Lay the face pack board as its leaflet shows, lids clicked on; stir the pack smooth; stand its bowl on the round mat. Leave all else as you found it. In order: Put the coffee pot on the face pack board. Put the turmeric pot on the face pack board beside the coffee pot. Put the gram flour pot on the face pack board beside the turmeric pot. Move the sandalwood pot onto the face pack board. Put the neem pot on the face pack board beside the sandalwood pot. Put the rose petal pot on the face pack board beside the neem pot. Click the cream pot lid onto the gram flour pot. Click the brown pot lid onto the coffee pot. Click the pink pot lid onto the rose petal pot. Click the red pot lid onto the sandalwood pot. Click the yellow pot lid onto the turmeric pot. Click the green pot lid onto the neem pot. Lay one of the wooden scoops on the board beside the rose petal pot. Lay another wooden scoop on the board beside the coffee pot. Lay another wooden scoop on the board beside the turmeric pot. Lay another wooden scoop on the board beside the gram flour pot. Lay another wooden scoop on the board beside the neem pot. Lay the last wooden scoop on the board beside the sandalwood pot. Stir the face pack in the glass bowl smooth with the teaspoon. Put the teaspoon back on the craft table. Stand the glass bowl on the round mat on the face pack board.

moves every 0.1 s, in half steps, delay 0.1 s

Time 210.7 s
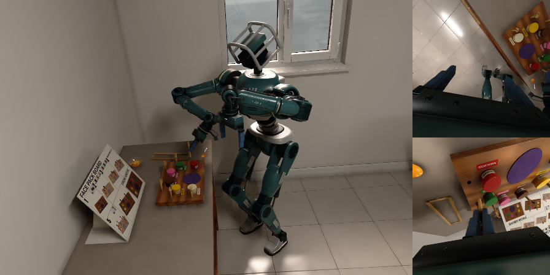C529 R457733637439576477515482403007e444674704 L513672549500600500441501581110e584642551

R517538502520488502500
R508524500
R503512500
hold
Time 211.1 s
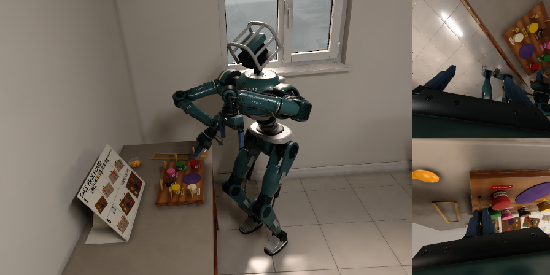C529 R462741638438577483525499403007e446677697 L513672549500600500441500581110e584642551

R500500500500500500500
hold
hold
R500502497
hold
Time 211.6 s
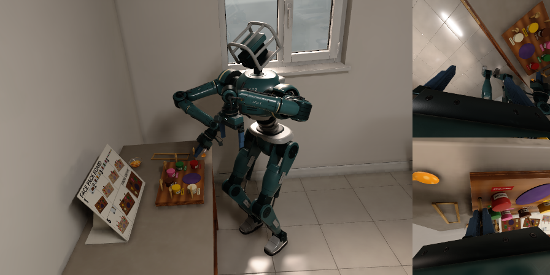C529 R462741638438577483525499403007e446677697 L513672549500600500441500581110e584642551

R501506499
R501510499
R501512499
R501512501
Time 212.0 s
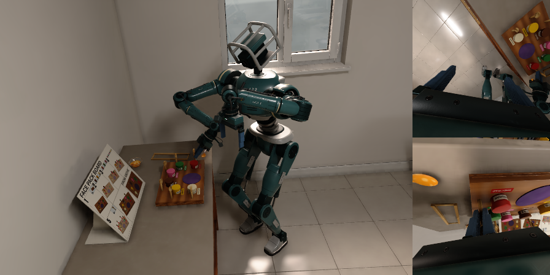C529 R462743637438577483525499403007e446678696 L513672549500600500441500581110e584642551

R501510501
R500510500
R500510500
R500510500
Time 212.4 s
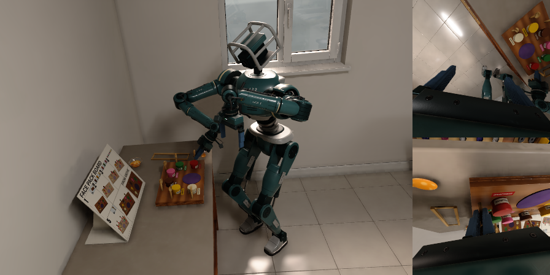C529 R462745637438577483525499403007e446679696 L513672549500600500441500581110e584642551

R500510500
R500508500
R500506500
R500502500500500500514
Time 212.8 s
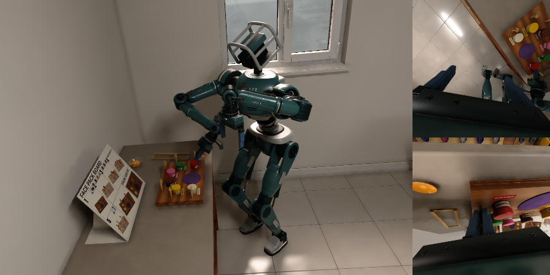C529 R462747637438577483525499403007e447680696 L513672549500600500441500581110e584642551

R500500500500500500512
hold
R500500500
hold
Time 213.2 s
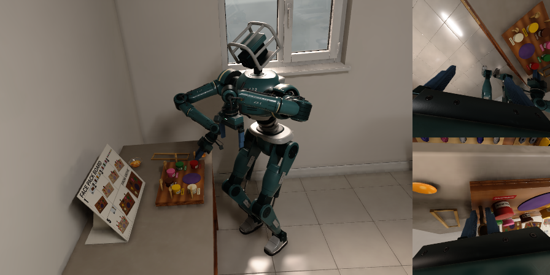C529 R462747637438577483525499403019e447680696 L513672549500600500441500581110e584642551

hold
R509490503
R519478507501502499500e500482489
R527468518501512496500e502468477
R529468530503526491500e501464479
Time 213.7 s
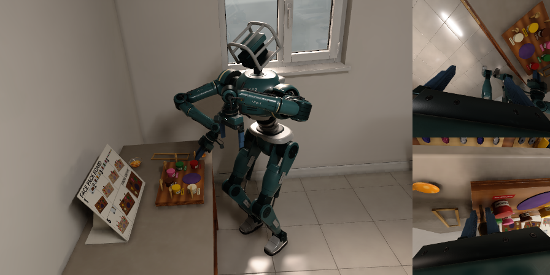C529 R464745638438577484524499403019e447679695 L513672549500600500441500581110e584642551

R524478542501546484500e501460482
R515492551499560477513e498466496
R511504555498570476500e492476514
R510508556495574476500e488494533
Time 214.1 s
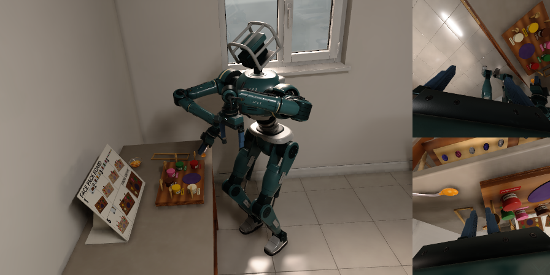C529 R469740646444583501496498400019e447671692 L513672549500600500441500581110e584642551

R510508554491574475500
R512510551488572475500
R511512549485572478500
R510512548483572481500
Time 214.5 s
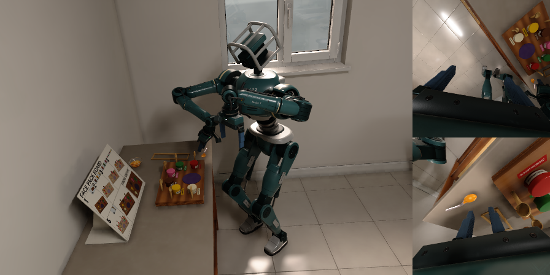C529 R471742657466592520446498416032e444672702 L513672549500600500441500581110e584642551

R510514545480572483500
R508514544480572486500
R507514542479572488500
R507514539476572491500
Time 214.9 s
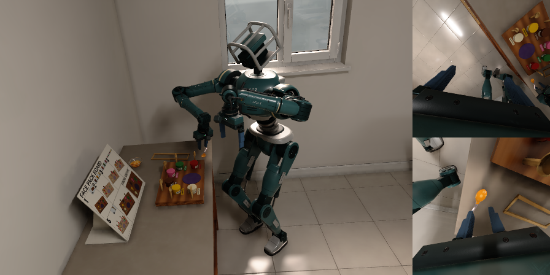C529 R474744666489598519411498455032e443677720 L513672549500600500441500581110e584642551

R505514535474570495500
R504514531477562498500
R502510524484548499500
R502508516490530502500
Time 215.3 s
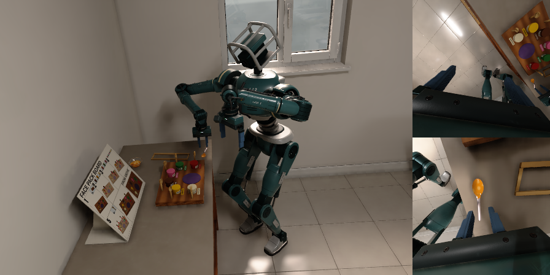C529 R475747673499600504400499503032e447679739 L513672549500600500441500581110e584642551

R499504507496514502500
hold
hold
hold
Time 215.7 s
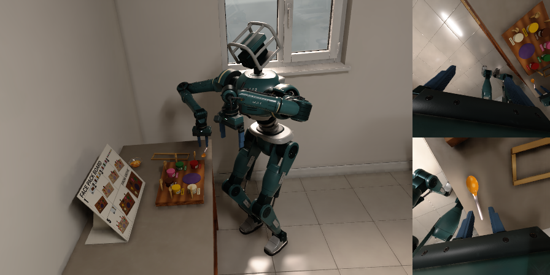C529 R475748675499600500401499517032e448679745 L513672549500600500441500581110e584642551

R503508500500500500500
R506518500
R508532500
R508538497500502500500
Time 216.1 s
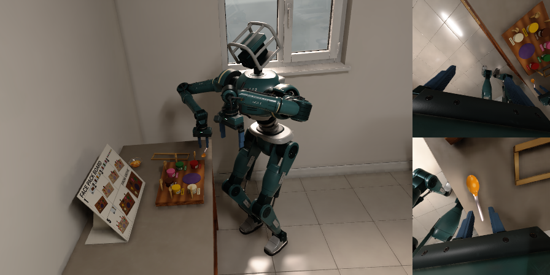C529 R475751675499600500401499517032e448680744 L513672549500600500441500581110e584642551

R506534497
R503522500
R501510501
R500504500
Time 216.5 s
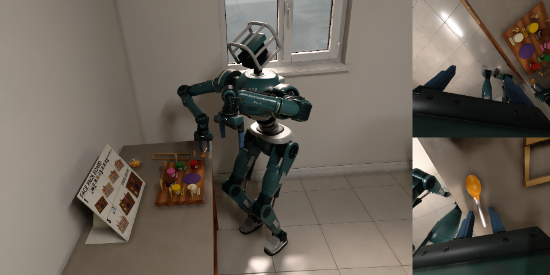C529 R476757675499600500402499518032e449683743 L513672549500600500441500581110e584642551

hold
R500500500500500500467
hold
hold
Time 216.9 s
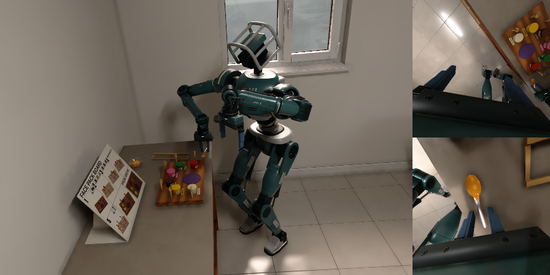C529 R476757675499600500402499518025e449684743 L513672549500600500441500581110e584642551

hold
hold
hold
hold
hold
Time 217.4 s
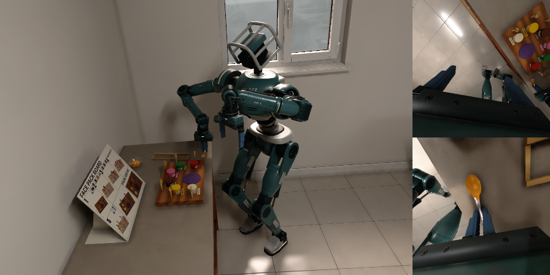C529 R476757675499600500402499518008e449683743 L513672549500600500441500581110e584642551

R496490499500498500500
R489480497503494500500
R470468494507482498500
R449462490513468498500
R423460485520454500500
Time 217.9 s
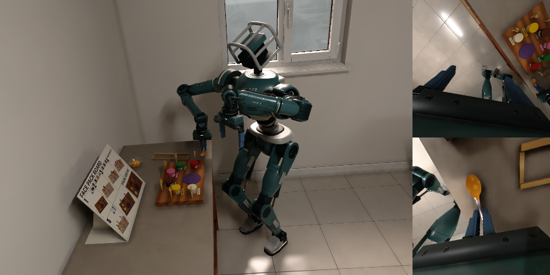C529 R474753675499600502401499512008e448681742 L513672549500600500441500581110e584642551

R405464481526444502500
R392468477527438506500
R388468476526434508500
R386472477526434511500e487470447
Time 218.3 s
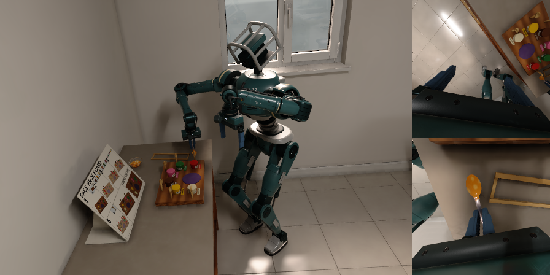C529 R455746671494598517403499474008e445676733 L513672549500600500441501581110e584642551

R382474476524434515500e490470449
R381474472522434518500e493474455
R379474470519434521500e496476466
R379476467517434522500
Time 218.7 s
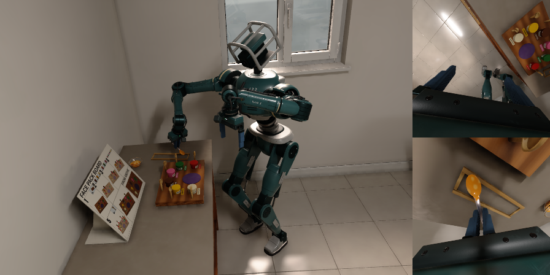C529 R431740666475593527425499434008e442670723 L513672549500600500441500581110e584642551

R380478466515434525500
R380482466511434527500
R379484465509432528500
R379486462506432528500
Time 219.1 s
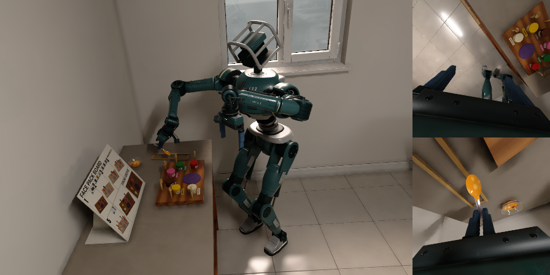C529 R406735660450584519463499407008e442667719 L513672549500600500441500581110e584641551

R382488456502434530500
R383490455498434528500
R387492456495434528500
R397494460492438526500
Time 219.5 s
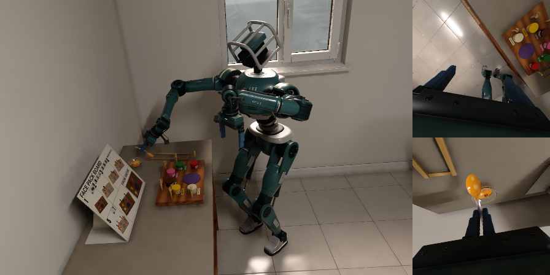C529 R381733651431572494509499400008e442667720 L513672549500600500441500581110e584641551

R412496465492446523500
R434494473493460516500
R461496482495474509500
R483498492496486504500
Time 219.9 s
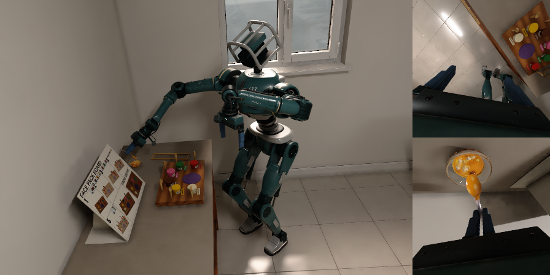C529 R362731644428560465544500410008e442670719 L513672549500600500441500581110e584641551

hold
hold
hold
hold
R500500500
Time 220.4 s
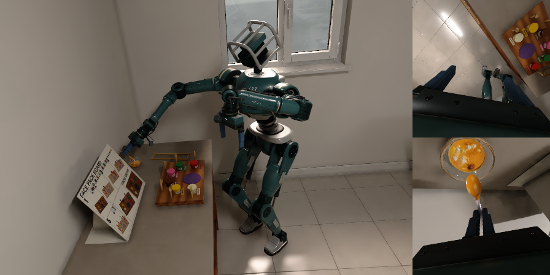C529 R360731643430558459550499413008e442670718 L513672549500600500441500581110e584641551

R501508499
R500518497
R501530496
R500540497
R501540496
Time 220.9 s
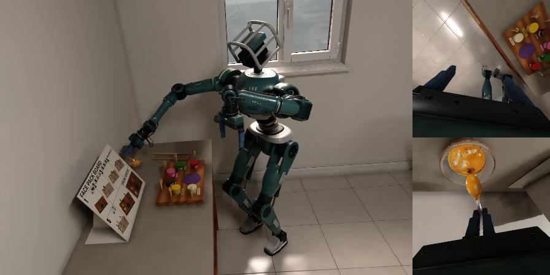C529 R360734643430558459550499413008e443672717 L513672549500600500441500581110e584641551

R500532492
R504520490
R511510497
R514502511
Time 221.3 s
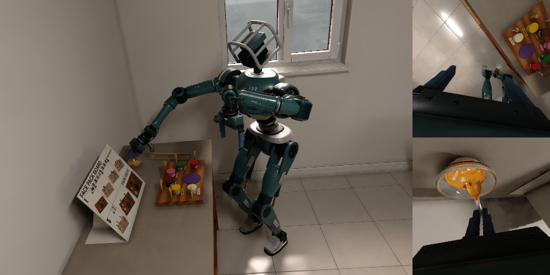C529 R360741641430558459550499413008e443677714 L513672549500600500441500581110e584641551

R510502521
R501500523
R486500520
R476500510
